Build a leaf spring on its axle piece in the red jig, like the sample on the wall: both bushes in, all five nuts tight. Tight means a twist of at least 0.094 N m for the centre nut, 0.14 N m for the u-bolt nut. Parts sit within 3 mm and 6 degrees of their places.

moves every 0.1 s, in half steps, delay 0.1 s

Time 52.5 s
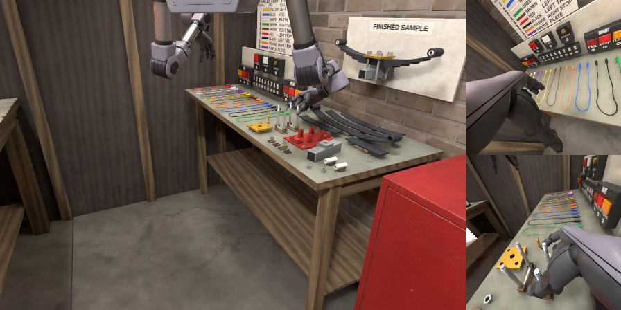C525 R569603594436571471466507594048t515503625i524589626m505544574r489540566l473537559e566549522 L468555662500600500456500410096t515512623i526395624m505394625r484394622l460398603e432551578

Rt500504500i500496500
Rt500504500i500496500
Ri500496500
Rt500503500i500496500
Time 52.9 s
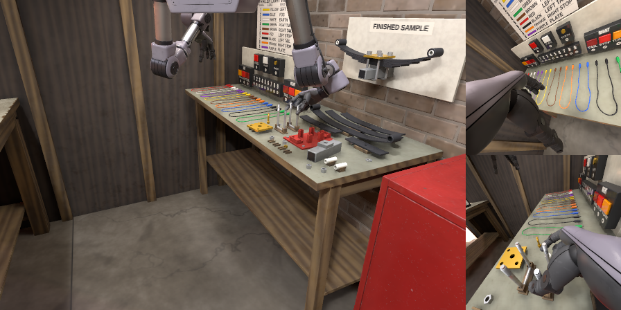C525 R569603594436571471466507594042t515508625i524585626m505544574r489540566l473537559e566549522 L468555662500600500456500410096t515512623i526395624m505394625r484394622l460398603e432551578

Ri500495500
Rt500502500i500496500
Rt500502500i500495500
Rt500502500i500495500
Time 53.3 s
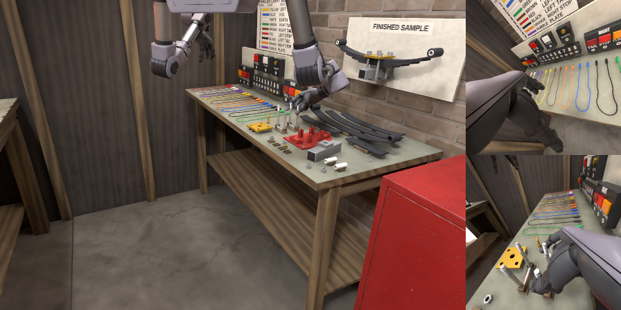C525 R569603594436571471466507594037t515510625i523580626m505544574r489540566l473537559e566549522 L468555662500600500456500410096t515512623i526395624m505394625r484394622l460398603e432551578

Rt500503500i500495500
Rt499498500i500501500
Rt500506500i500493499m500500499r500500499
Rt501515498i499485497m500500497r500500497l500500498
Rt501522497i498478495
R500496500m500500497r500500497l500500497
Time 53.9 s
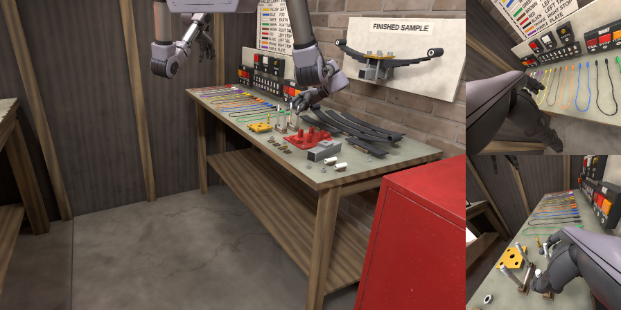C525 R569603594436571471466507594031t515513624i523574625m505544572r489540564l473537558e566549522 L468555662500600500456500410096t515512623i526395624m505394625r484394622l460398603e432551578

R500474500t501522496i498480495m500500497r500500497
R502452494m500500497l500500498
R507448462t503521497m500500497r500500497l500500498
R510458424m500500497r500501497l500500498
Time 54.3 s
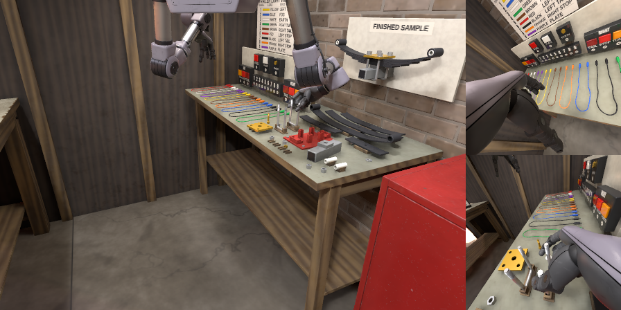C525 R569597593436571471466507594026t513517623i523572624m505544569r489540561l473537556e568548516 L468555663500600500456500410096t515512623i526395624m505394625r484394622l460398603e432551578

R516472387
R520478371t503518498m500500497r500501498l500501498
R522484372
R519486384m500500497r500501498l500501498
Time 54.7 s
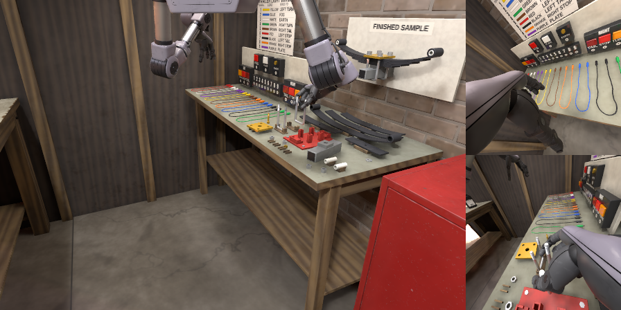C525 R572592574436571471466507594026t514517623i523572624m505544566r488541558l473538554e575543495 L468555662500600500456500410096t515512623i526395624m505394625r484394622l460398603e432551578

R511500422
R505512458
R501514484m500501499r500501499l500501499
R502506494499500502500
